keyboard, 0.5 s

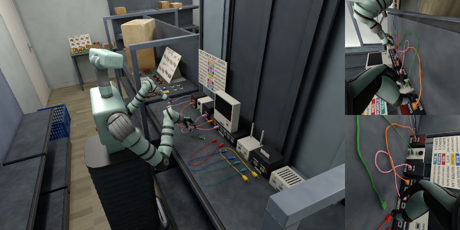R 83 808 1102, 60 73 -33, 48 1 88, 18, tips 13 18 104, 13 61 105, 5 37 62. L -70 766 1416, 56 72 40, -58 0 81, 14, tips 13 -21 104, 13 -58 105, 5 -37 62. Base. Camera 882, -4 53 85, 100 7 0

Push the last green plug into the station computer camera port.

R> d27 f4 s5 k1 e3 l1
